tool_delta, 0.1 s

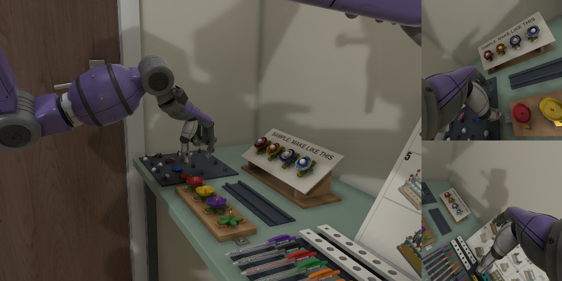R 192 -33 467, 0 100 0, 65 0 76, 96, tips 15 -12 123, 21 106 124, 4 106 125, -13 107 122. L -26 271 828, 0 100 0, -73 0 -68, 32, tips 15 -14 124, 15 -79 125, 6 -44 74, -10 -40 66. Base. Camera 339, 0 27 96, 100 -1 0

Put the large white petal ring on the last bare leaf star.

R500500500t500500500 L454477500501499489501t500499500i500500500m500500500r500500499 B500500500
